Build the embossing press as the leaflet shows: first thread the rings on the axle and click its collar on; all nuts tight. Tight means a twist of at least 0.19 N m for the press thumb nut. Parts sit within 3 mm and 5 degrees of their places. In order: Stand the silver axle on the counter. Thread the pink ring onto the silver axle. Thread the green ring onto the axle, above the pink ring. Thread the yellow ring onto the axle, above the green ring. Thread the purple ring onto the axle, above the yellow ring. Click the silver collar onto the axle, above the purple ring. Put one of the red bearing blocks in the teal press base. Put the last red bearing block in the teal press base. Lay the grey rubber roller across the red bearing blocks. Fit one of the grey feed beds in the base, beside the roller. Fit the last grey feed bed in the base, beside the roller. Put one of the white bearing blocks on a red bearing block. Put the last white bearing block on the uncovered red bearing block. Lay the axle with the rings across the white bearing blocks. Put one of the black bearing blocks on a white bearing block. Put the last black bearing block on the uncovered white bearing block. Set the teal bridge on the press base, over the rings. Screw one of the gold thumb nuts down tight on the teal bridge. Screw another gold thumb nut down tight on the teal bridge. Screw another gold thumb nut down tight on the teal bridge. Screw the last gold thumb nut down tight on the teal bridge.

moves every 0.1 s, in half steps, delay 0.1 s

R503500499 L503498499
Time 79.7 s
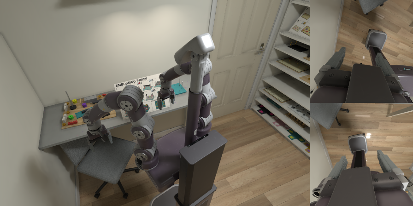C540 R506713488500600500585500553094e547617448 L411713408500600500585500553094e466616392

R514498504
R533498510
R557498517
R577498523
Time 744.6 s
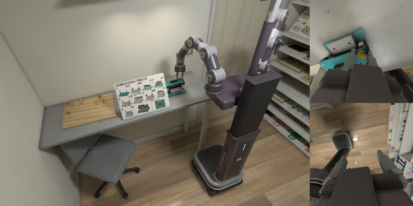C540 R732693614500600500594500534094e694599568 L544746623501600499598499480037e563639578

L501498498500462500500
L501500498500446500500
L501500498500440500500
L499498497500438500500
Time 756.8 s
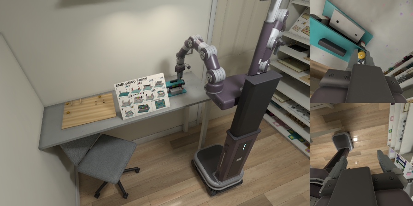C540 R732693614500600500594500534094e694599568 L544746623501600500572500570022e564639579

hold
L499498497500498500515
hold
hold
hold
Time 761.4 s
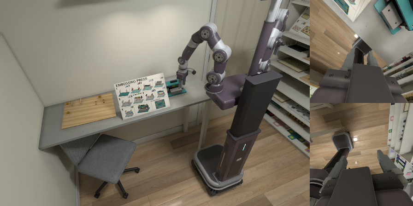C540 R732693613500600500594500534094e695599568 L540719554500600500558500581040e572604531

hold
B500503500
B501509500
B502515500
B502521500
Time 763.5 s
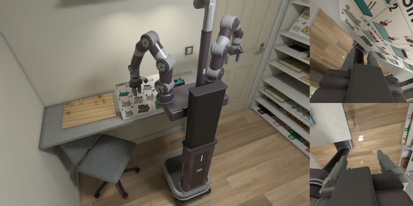C540 R636693589500600500594500534094e595599543 L444719531500600500558500581040e473604507

B507570500
B507568500
B507566500
B507563500
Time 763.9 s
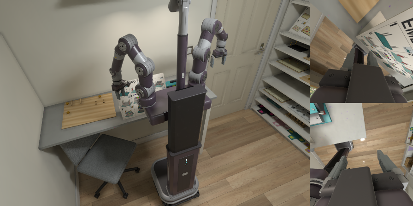C540 R606693582501600500594499534094e566599536 L414719523500600500558500581040e443604499

B506560499
B505556499
B505552500
B505547500
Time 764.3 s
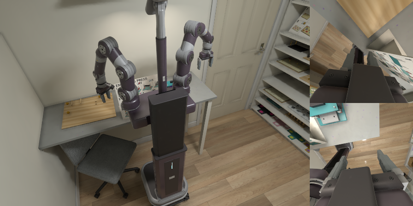C540 R581693575501600500594499533094e541599529 L389719517500600500559500581040e419604494

B504542500
B504537500
B503531500
B502525500
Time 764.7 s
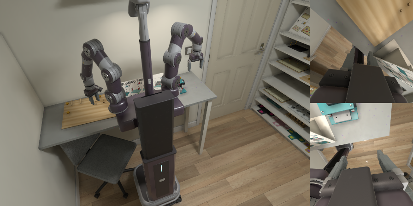C540 R563693571501600500594499534094e525599525 L371719513500600501559500581040e402604490

B502520500
B502514500
B501507500
hold
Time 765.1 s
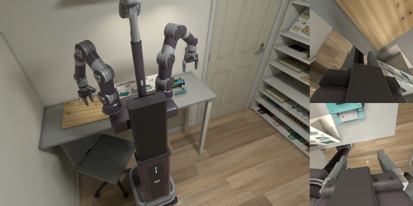C540 R556693569501600500594499534094e519599524 L363719511500600501558499581040e396604488

hold
hold
hold
hold
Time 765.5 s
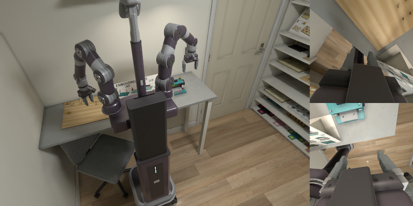C540 R557693569500600500594500534094e519599524 L364719511500600500559500581040e396604488

hold
Re496512494 L484504511501500503500e497514501
L467510523503498503500
L453516535504498506500
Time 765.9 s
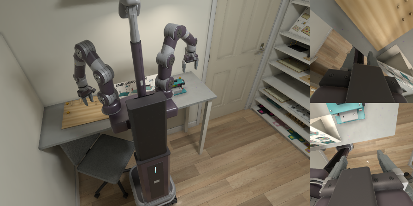C540 R556693569500600500594500534094e518601523 L362720513499600501558500581040e395607489

L441518546504498508500
L436522549506498508500
L434522548506498508500
L435520546506496508500
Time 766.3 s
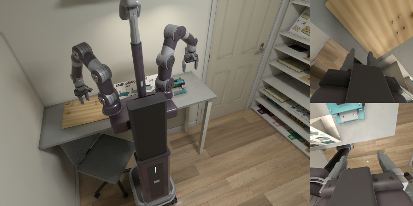C540 R556693569500600500594500534094e518600523 L349724523494600504557500582040e385612497

L435520546508496509500
L434520548507498511500
L433520550507498511500
L436520549507498511500
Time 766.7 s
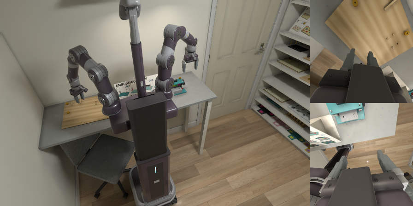C540 R556693569500600500594500534094e518600523 L334729533488599508555500584040e376619503

L436522547507498511500
L435524546509498511500
L434524548510498514500
L436526549509498518500
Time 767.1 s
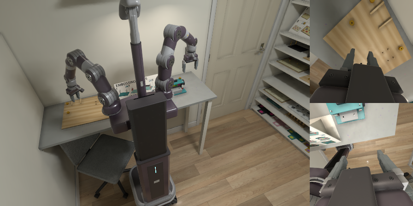C540 R556693570500600500594500534094e518600523 L320734544481597513554499584040e368629509

L438528547511498518500
L438530547511498518500
L436530547511498518500
L436528549513498519500
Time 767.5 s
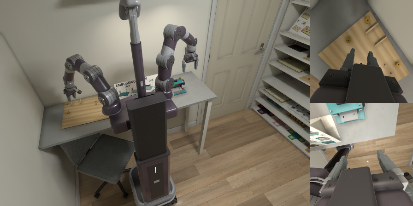C540 R556693570500600500594500534094e518600523 L306741555469593519552500585040e362640515

L436526547513498519500
L439528545511498518500
L441534544511498516500
L453548535507500511500
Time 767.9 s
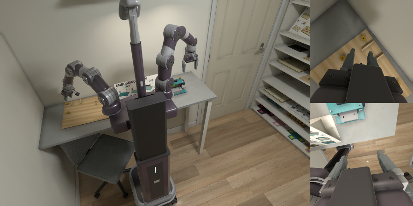C540 R556693569500600500594500534094e518600523 L292748566458587525551500586040e357654519

L463558524
L475548513
L487530506
L495512503
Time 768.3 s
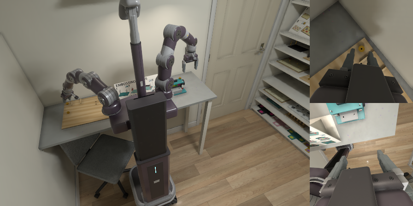C540 R556693570501600500594499534094e518600523 L284759571456586526551500586040e354668522

L500502500501500503500
hold
hold
hold
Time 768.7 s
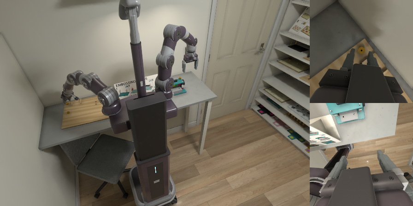C540 R556693569501600500594499534094e518600523 L284760571455585527551500586040e354669522

hold
hold
L503496497
hold
hold
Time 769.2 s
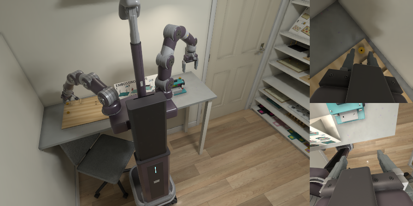C540 R556693569501600500594499534094e518600523 L284760571455585527551500586040e354669522

hold
L500500500
L497504501
L497506501
L497508501
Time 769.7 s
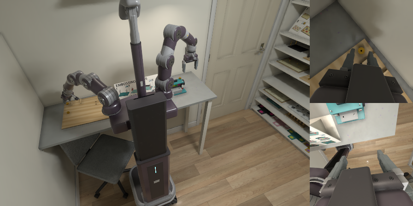C540 R556693569501600500594499534094e518600523 L284761571455585527551500586040e354670522

L497508501
L497506501
L497508501
L495506503
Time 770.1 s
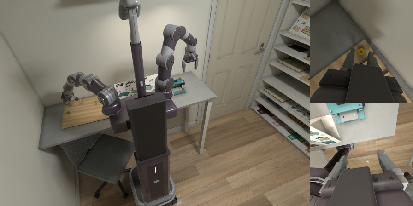C540 R556693569501600500594499534094e518600523 L283763572455585527551500586040e354673522

L497508501
L497508501
L497506501
L497506501
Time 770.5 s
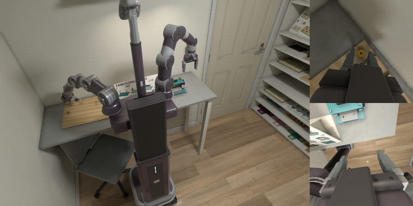C540 R556693569501600500594499534094e518600523 L282765573455585527551500586040e353677522

L497508501
L497508501
L497504501
hold
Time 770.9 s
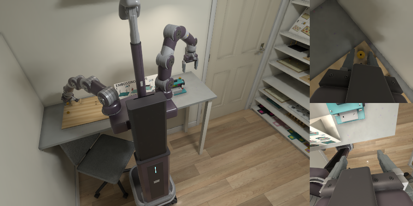C540 R556693569501600500594499534094e518600523 L281767574455585527551500586040e353680522

L501498498
hold
hold
L501498498500500500460
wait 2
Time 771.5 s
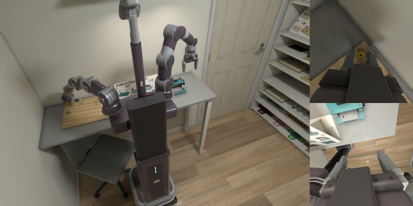C540 R556693569501600500594499534094e518600523 L281767574455585527551500586024e353680522

hold
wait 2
L503492499
L503484499
L501476498
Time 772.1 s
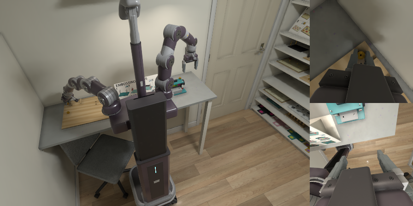C540 R556693569501600500594499534094e518600523 L281767574455585527551500586024e353679522

L501470498
L501464496
L503458497
L514462488499500497500
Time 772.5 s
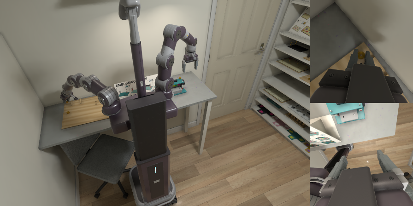C540 R556693569501600500594499534094e518600523 L281760573454585527551500586024e353672522

L530468478497502495500
L543462470496502492500
L554454463494502492500
L560452458493504489500
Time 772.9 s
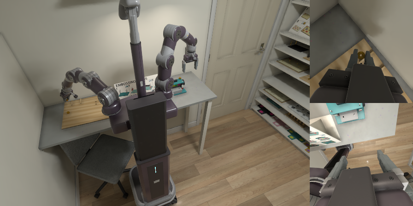C540 R556693569501600500594499534094e518600523 L288752569458587526552500586024e356656520

L563454455491504489500
L564460453492502487500
L564464451492502485500
L563468449490502484500
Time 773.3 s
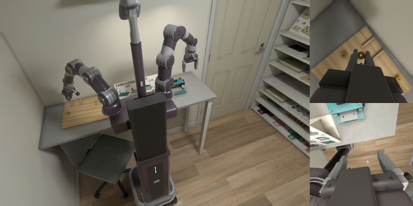C540 R556693569501600500594499534094e518600523 L301743559465591522554500584024e362640515

L563470449490502486500
L565470448490502486500
L565470448490502484500
L564470445490502484500
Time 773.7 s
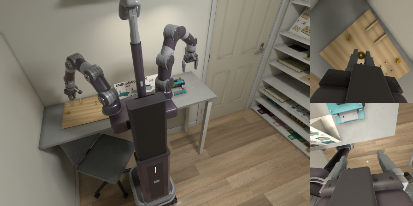C540 R556693570501600500594499534094e518600523 L315736548475595517555500583024e369629509

L564470445490502486500
L566472446492502487500
L566474446492502487500
L567476448492500487500
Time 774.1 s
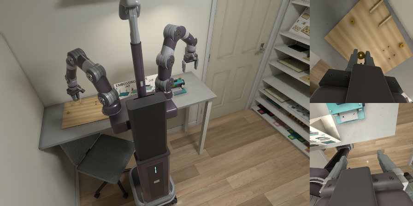C540 R556693569501600500594499534094e518600523 L329730537484598511556500583024e376619503

L567476448493500489500
L569478451492502491500
L569478451493502489500
L569478451493502489500
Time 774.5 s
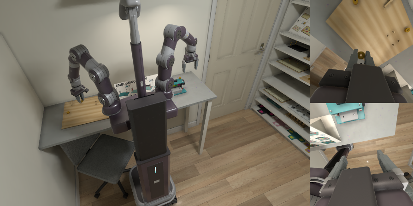C540 R556693569501600500594499534094e518600523 L344725526491599506557500582024e385612496

L569478451493502489500
L569478451495500490500
L565480454494500492500
L549484466494502494500
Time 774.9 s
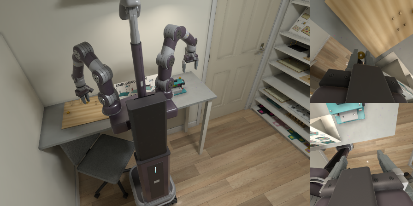C540 R556693569501600500594499534094e518600523 L359720516497600503558500582024e395606489

L530488478496502494500
L514494490
hold
L498500499
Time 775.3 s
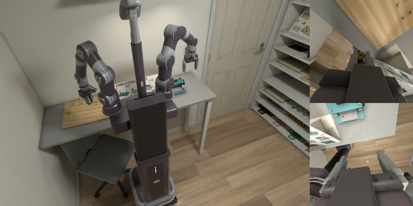C540 R556693569500600500594500534094e518600523 L365718512500600500559500581024e398605487

hold
hold
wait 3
L498500499
hold
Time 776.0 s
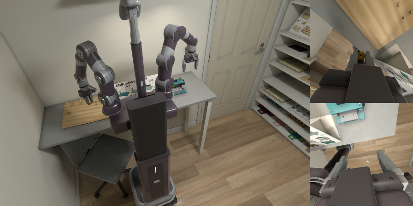C540 R556693569500600500594500534094e518600523 L365718512500600500559500581024e398605487

hold
hold
B500499500
B499495500
B499489500
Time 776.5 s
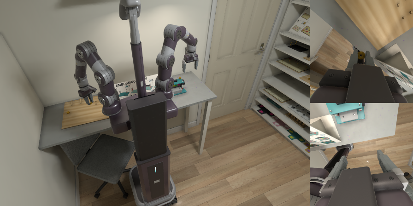C540 R556693569501600500594499534094e519600523 L365719512500600500559500581024e399605487

B499482500
B498476500
B497471500
B496466500
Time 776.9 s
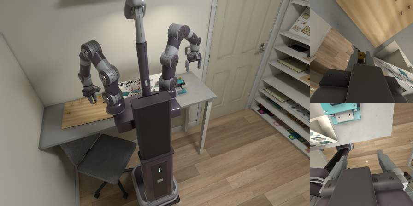C540 R566693572501600500594499534094e529601526 L375719514500600500559500581024e409605490

B496460500
B496455500
B495451500
B494447500
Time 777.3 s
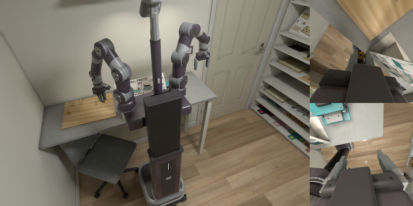C540 R585693576501600500594499534094e547600531 L394719519500600500559500581024e427605494

B494443500
B494440500
B494436500
B494434500
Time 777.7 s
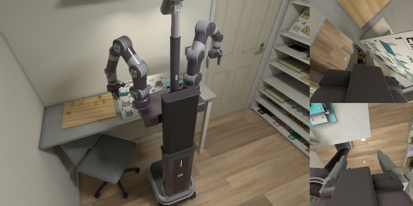C540 R611693583501600500594499534094e574600537 L420719525500600500559500581024e453605501

B493433500
B493431500
B493430500
B493429500
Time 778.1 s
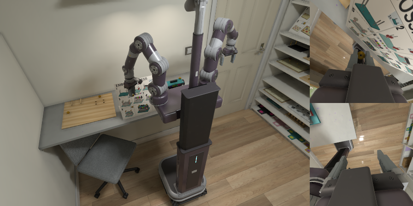C540 R641693590500600500594500534094e603600544 L450719532500600500559500581024e483605508

B493429500
B493431500
B493431500
L498500499 B494433500
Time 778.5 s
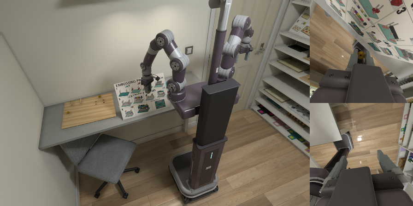C540 R672693598500600500594500534094e633600552 L480718540500600500559500581024e513605516

B494435500
B494438500
B494441500
B494445500
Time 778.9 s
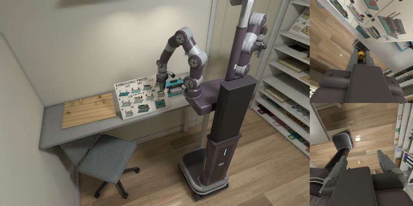C540 R699693605500600500594500534094e660600558 L508718547500600500559500581024e540605522

B495448500
B496453500
B496458500
B496462500
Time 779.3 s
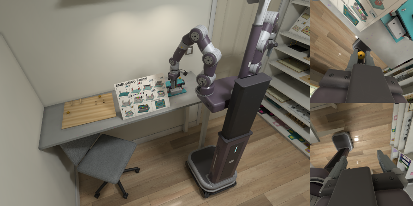C540 R720693610500600500594500534094e681600563 L528718552500600500559500581024e561605528

B497468500
B497473500
B498479500
B498485500
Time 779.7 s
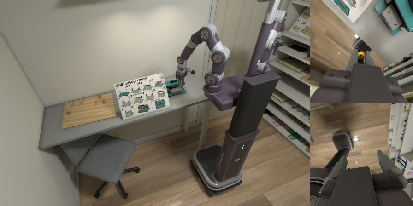C540 R732693613500600500594500534094e693600566 L540718555500600500559500581024e573605531

B499491500
hold
hold
hold
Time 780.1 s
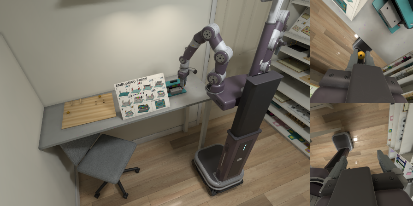C540 R733693613500600500594500534094e695600567 L542719555500600500559500581024e575605531

hold
hold
L501498503
L501502517503506503500
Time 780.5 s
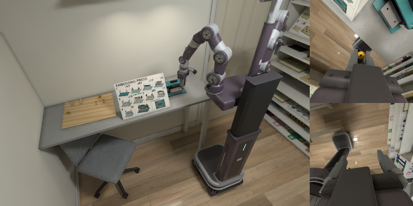C540 R733693613500600500594500534094e695600567 L542719556500600500559500581024e575605531

L500506534506512506500e495500515
L500510552510516509500e494502523
L499512569513520513500e495506528
L501512576515524513500e497510528
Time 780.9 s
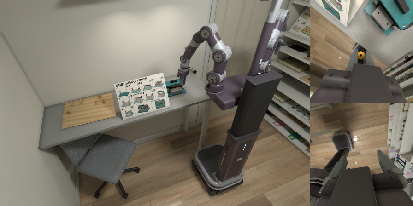C540 R733693613501600500594499534094e695600567 L542721567493600506568500573024e574606536

L504512577517524514500
L509514575517522514500
L511514575519520513500
L511514575521520513500
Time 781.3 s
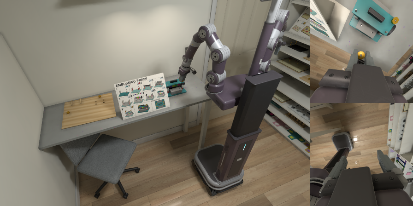C540 R733693613501600500594499534094e695600567 L543724583485597519579500561024e573609543

L511516575521520513500
Re500502500 L515518576521518513500e496520543
L517518577521516513500e497522547
L518524575522516511500e499530548
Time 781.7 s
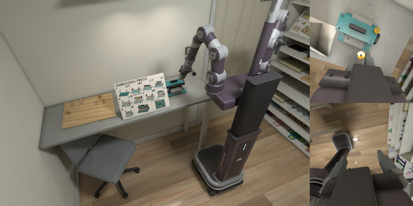C540 R733693613500600500594500534094e695600567 L546729600479591535587500550024e573614553

L515528570520514509500
L510522552516510507500
L505514529511506506500
L503514511506502502500
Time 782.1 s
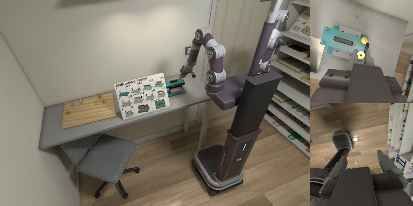C540 R733693613500600500594500534094e695600567 L548734612477586547590500543024e572621561

L499516502
L499514497
L499514496
L499512497
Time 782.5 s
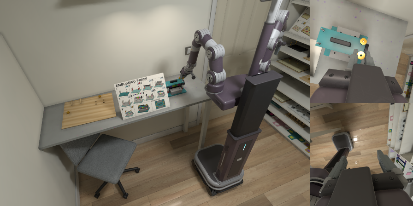C540 R733693613500600500594500534094e695600567 L548738612477585547590500543024e571623563

L499508497
L501506498
hold
L499500497
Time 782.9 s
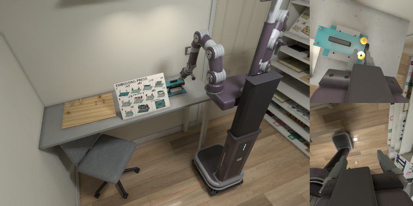C540 R733693613500600500594500534094e695600567 L548739612477585547590500543024e571625564

hold
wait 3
L499500497
L497502495
L497502495
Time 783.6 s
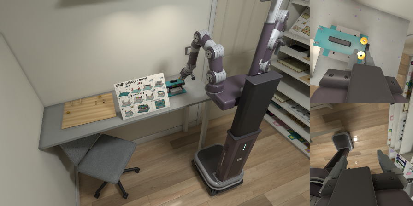C540 R733693613500600500594500534094e695600567 L548740612477585547590500543024e570625564

L499502497
L501502498
L501502498
L501502498
